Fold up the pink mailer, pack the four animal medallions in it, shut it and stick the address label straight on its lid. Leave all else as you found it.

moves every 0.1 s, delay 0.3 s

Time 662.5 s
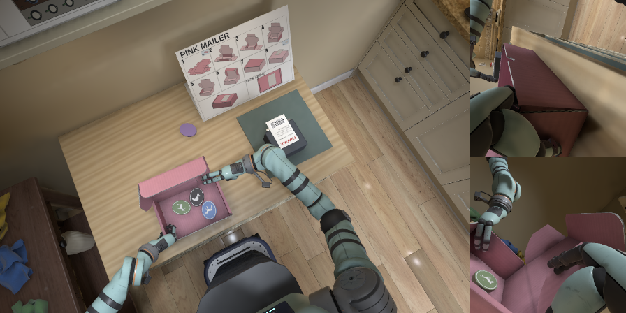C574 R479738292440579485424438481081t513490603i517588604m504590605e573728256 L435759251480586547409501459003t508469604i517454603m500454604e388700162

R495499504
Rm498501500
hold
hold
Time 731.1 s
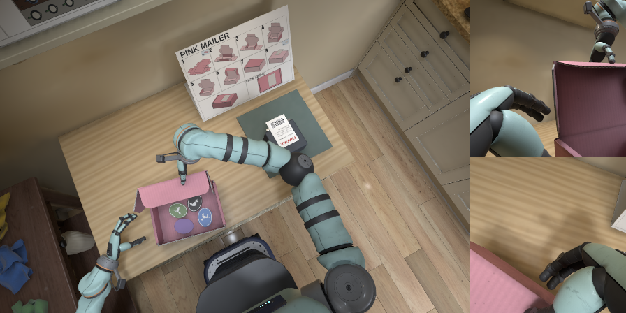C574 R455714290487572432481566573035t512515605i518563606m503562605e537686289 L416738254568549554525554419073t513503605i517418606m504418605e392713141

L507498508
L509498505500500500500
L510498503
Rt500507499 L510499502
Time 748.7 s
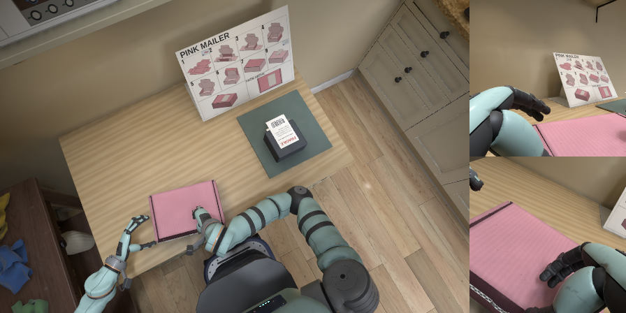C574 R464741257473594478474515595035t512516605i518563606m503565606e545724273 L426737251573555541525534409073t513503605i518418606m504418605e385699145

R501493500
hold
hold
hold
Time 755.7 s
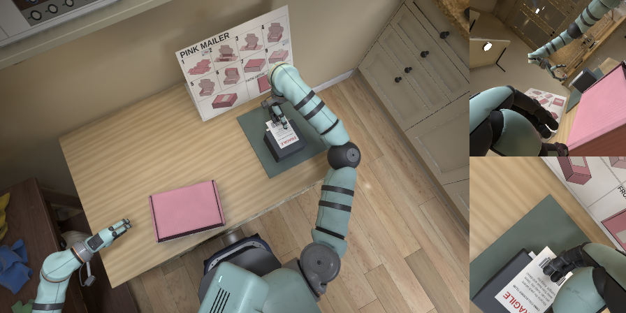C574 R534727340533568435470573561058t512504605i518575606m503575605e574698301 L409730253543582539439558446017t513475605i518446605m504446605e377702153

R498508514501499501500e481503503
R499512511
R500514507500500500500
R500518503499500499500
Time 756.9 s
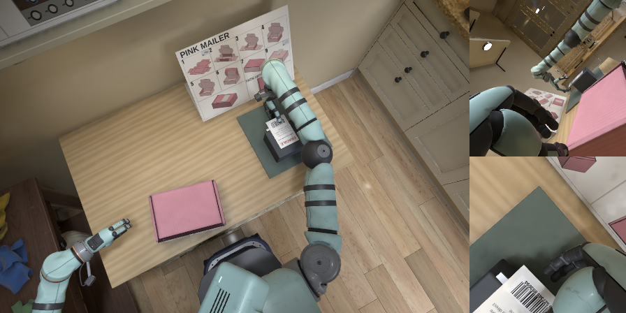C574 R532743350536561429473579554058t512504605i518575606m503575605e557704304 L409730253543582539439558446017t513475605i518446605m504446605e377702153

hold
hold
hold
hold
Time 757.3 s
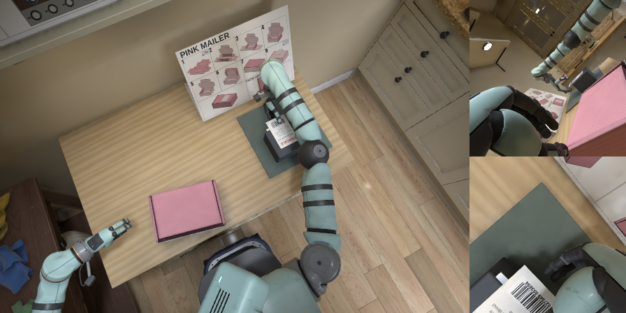C574 R532744350538559428474581552058t512504605i518575606m503575605e554705304 L409730253543582539439558446017t513475605i518446605m504446605e377702153

hold
R501499497
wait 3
R502498496499500500500t500505500i500497500m500495500
R503498494498500500500
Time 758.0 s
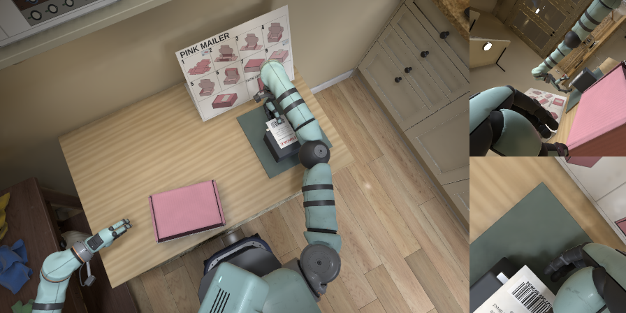C574 R532744350538559428474581552058t512504605i518575606m503575605e555705304 L409730253543582539439558446017t513475605i518446605m504446605e377702153

Ri500497500m500495500
Rt500504500i500497500m500495500
R501499498t500504500i500496500m500495500
Rt500504500m500495500
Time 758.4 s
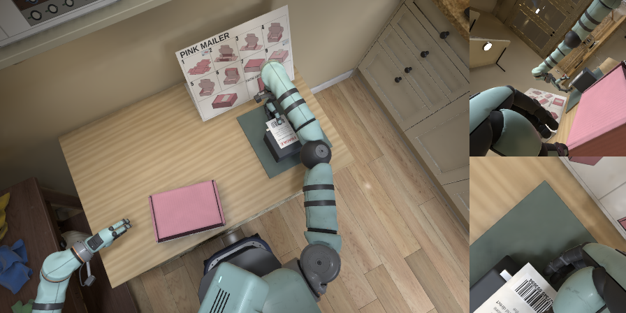C574 R533744349538557427474582551051t512508605i518572606m503571605e556705304 L409730253543582539439558446017t513475605i518446605m504446605e377702153

Rt500504500i500496500m500495500
Rt500504500i500495500m500495500
Rt500504500i500495500m500495500
Rt500504500i500495500m500495500
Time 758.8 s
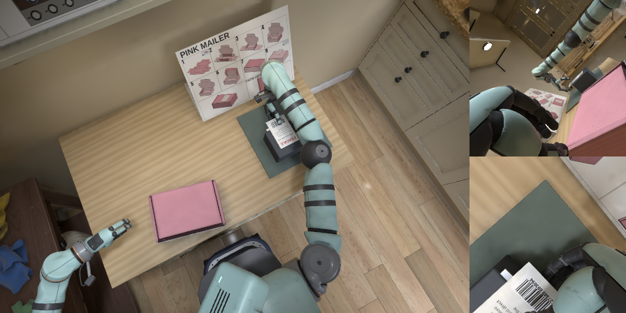C574 R533744349538557427474582551042t513512605i518569606m503565605e556705304 L409730253543582539439558446017t513475605i518446605m504446605e377702153

Rt500504500i500494500m500495500
Rt500504500i500494500m500495500
Rt500505500i500494500m500495500
Rt500505500i500493500m500495500
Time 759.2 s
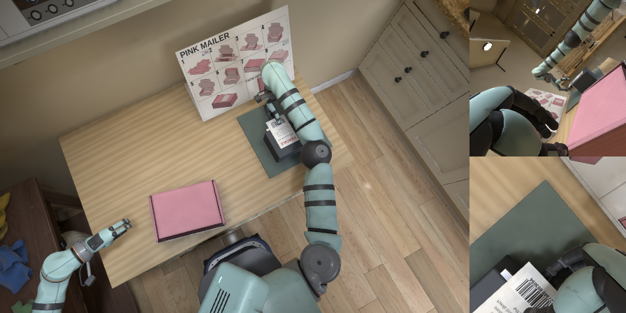C574 R533744349538557427474582551032t513517605i518563606m503559605e556705304 L409730253543582539439558446017t513475605i518446605m504446605e377702153

Rt500505500i500493500m500495500
Rt500505500i500493500m500495500
Rt500505500i500493500m500495500
Rt500505500i500493500m500495500
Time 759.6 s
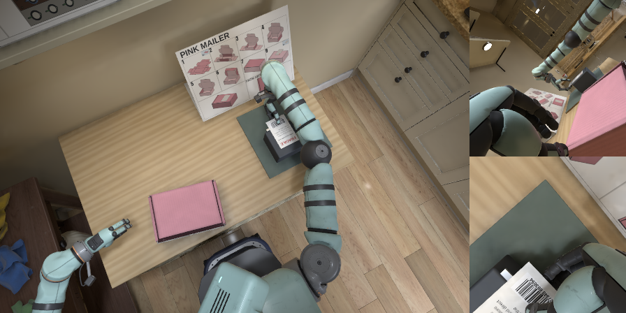C574 R533744349538557427474582551020t513522605i517555606m503553605e556705304 L409730253543582539439558446017t513475605i518446605m504446605e377702153

Rt500505500i500493500m500495500
Rt500506500i500494499m500495500
Rt500506500m500495500
Rt500506500
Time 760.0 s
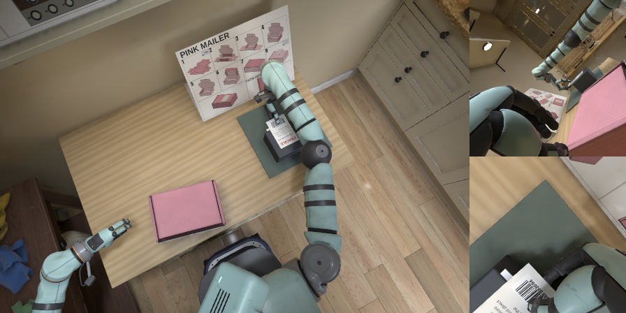C574 R533744349538557427474582551007t513527605i518547606m503547605e556705304 L409730253543582539439558446017t513475605i518446605m504446605e377702153

Rt500505498i500496499m500499499
Rt501512495i499491497m500498498
Rt502518491i499487494m501495496
Rt502519491
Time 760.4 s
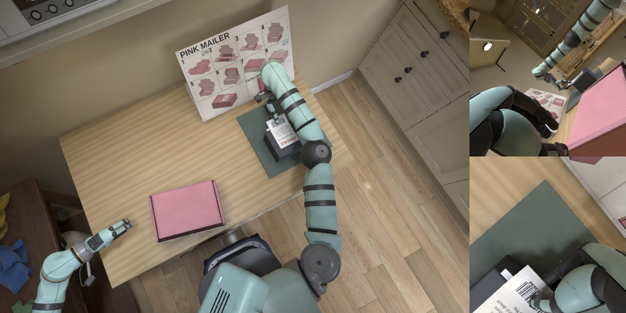C574 R533744349538557427474582551000t513531606i518543606m503543606e556705304 L409730253543582539439558446017t513475605i518446605m504446605e377702153

Rt503520492i500488495m500495498
hold
hold
R501498498m501497498
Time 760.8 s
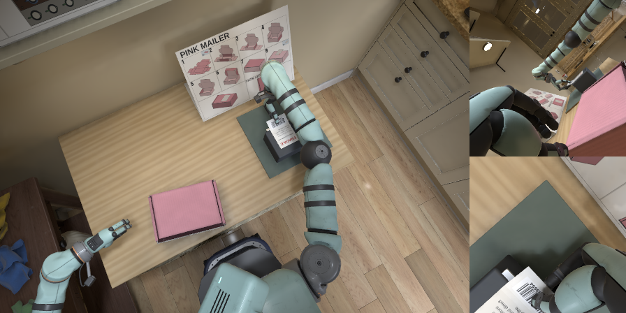C574 R533744348538557427474582551000t512532604i514540604m504541604e556705304 L409730253543582539439558446017t513475605i518446605m504446605e377702153

R502497498501501500500t502520492
R502496497
R503495496502500501500
R503494496
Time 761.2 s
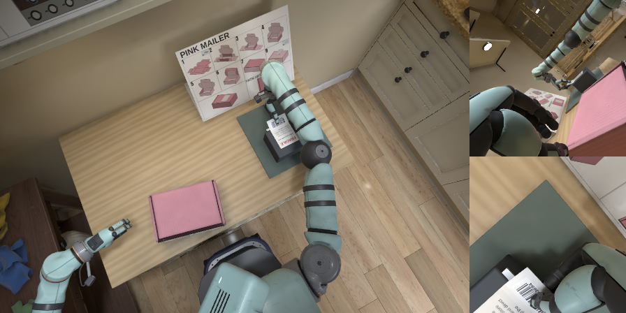C574 R533743348538557427474582551000t512532604i516540604m503540604e556705304 L409730253543582539439558446017t513475605i518446605m504446605e377702153

R503493496501500501500
R503493496501500501500
R503493496502500501500
R503493496
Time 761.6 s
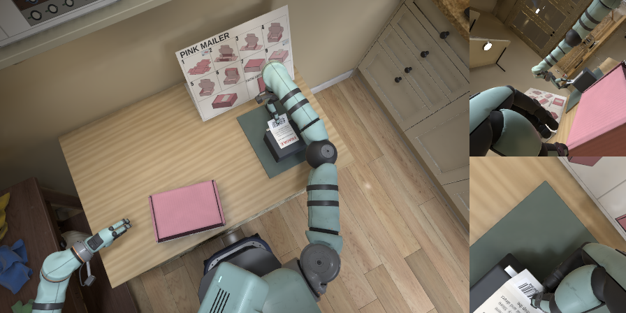C574 R533742348537559428474581553000t512532604i516540605m504541604e560704304 L409730253543582539439558446017t513475605i518446605m504446605e377702153

R503493496501500501500
R503493497501500501500e504494499
R502494497501500501500
R502494497501500501500
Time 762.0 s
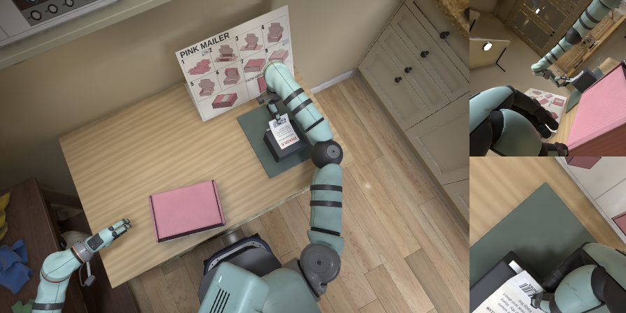C574 R534739346536561430473579555000t512532604i516540605m504541604e564702303 L409730253543582539439558446017t513475605i518446605m504446605e377702153

R502492497502500501500
R502493496
R501493497501500501500
R501494498501500501500
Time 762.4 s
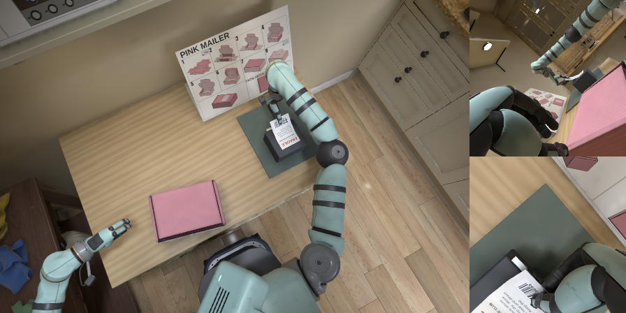C574 R534737346536563431472578556000t512532604i516540605m504541604e567700303 L409730253543582539439558446017t513475605i518446605m504446605e377702153

R501497498
hold
hold
hold
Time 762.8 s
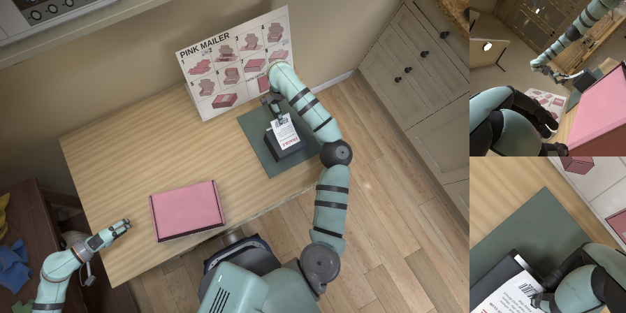C574 R535735345535565432471576558000t512532604i516540605m504541604e569699302 L409730253543582539439558446017t513475605i518446605m504446605e377702153

R501497499
R502495498
R502493497
R502493497
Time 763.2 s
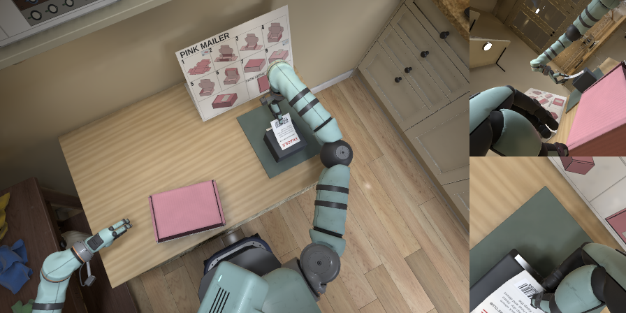C574 R535735345535565432471576558000t512532604i516540605m504541604e569699302 L409730253543582539439558446017t513475605i518446605m504446605e377702153

R501493496
R501493496
R502493496
R502494496
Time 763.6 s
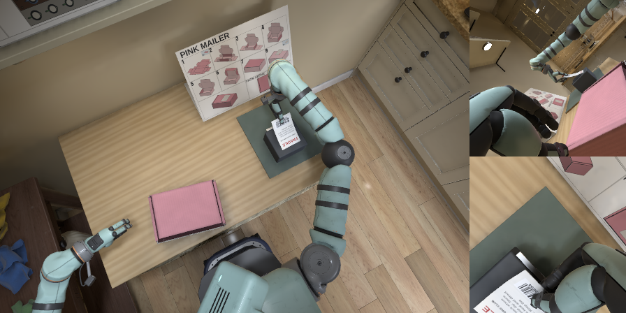C574 R535733344535565432471576558000t512532604i516540605m504541604e570697302 L409730253543582539439558446017t513475605i518446605m504446605e377702153

R502494497
R502493497
R502493496e500493499
R502493496e500493498
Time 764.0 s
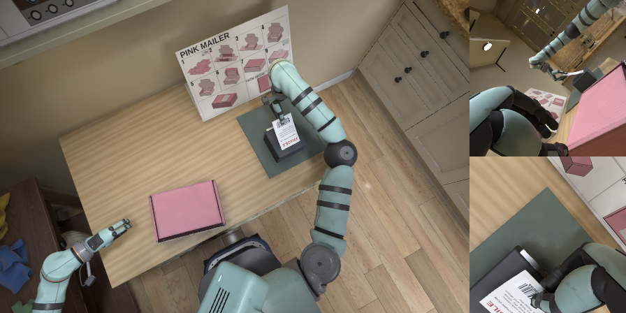C574 R535731343535565432471576558000t512532604i516540605m504541604e571696301 L409730253543582539439558446017t513475605i518446605m504446605e377702153

R502493497
R502493498
R502494498
R502493498501500500500
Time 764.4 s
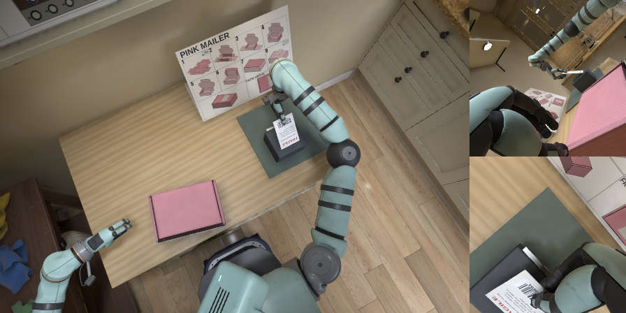C574 R536728342535565432471576558000t512532604i516540605m504541604e572693301 L409730253543582539439558446017t513475605i518446605m504446605e377702153

R501493497
R501493497
R501492497
R501492498
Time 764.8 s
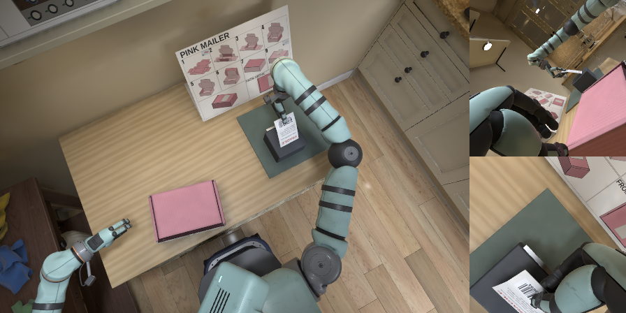C574 R536726341535565433471576558000t512532604i516540605m504541604e573691300 L409730253543582539439558446017t513475605i518446605m504446605e377702153

R501493498
R501494498e498494498
R501494498e497494499
Re499498500
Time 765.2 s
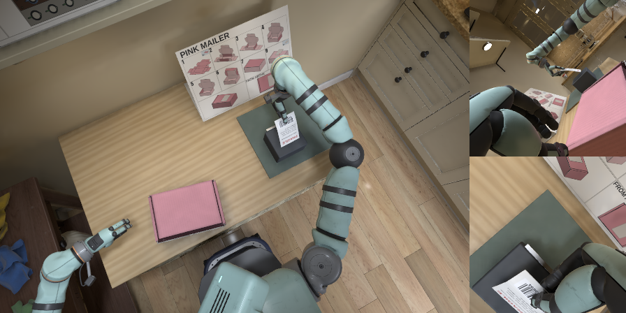C574 R536723341535565433471576558000t512532604i516540605m504541604e573690300 L409730253543582539439558446017t513475605i518446605m504446605e377702153

hold
hold
hold
hold
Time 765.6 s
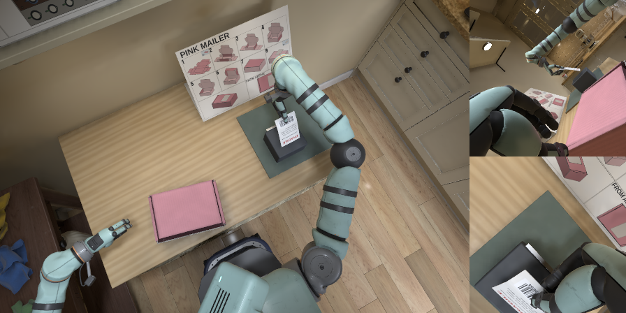C574 R536722341535565433471576558000t512532604i516540605m504541604e573687299 L409730253543582539439558446017t513475605i518446605m504446605e377702153

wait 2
R496498496501500501500
R492498492501501501500
R488498489
R485497488501501501500
R484497486501502501500
R483497484501502501500
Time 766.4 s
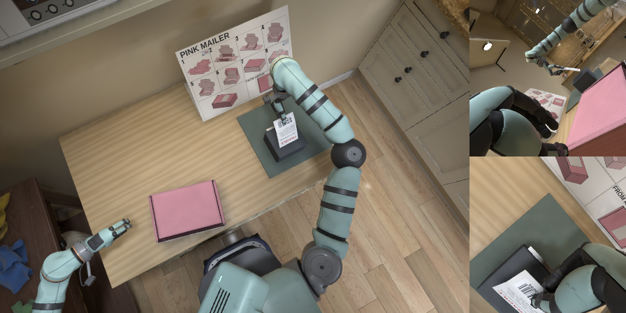C574 R534722339534566433471575559000t512532604i516540605m504541604e573687299 L409730253543582539439558446017t513475605i518446605m504446605e377702153

R482497483501502501500
R481496482
R480496482501502501500
R479496481502502501500
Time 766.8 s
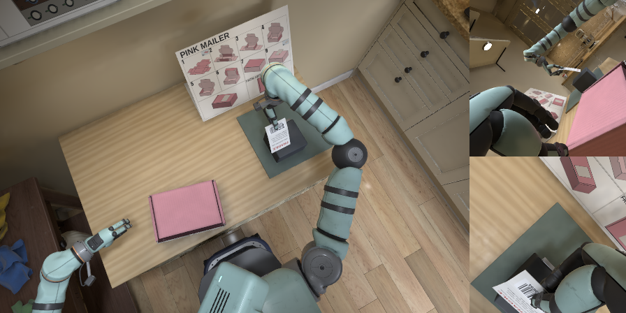C574 R527721333532567433471574561000t512532604i516540605m504541604e573686299 L409730253543582539439558446017t513475605i518446605m504446605e377702153

R479497480501502501500
R480498479500502501500
R480498478500502500500t502520491m500496498
R480499477500502500500
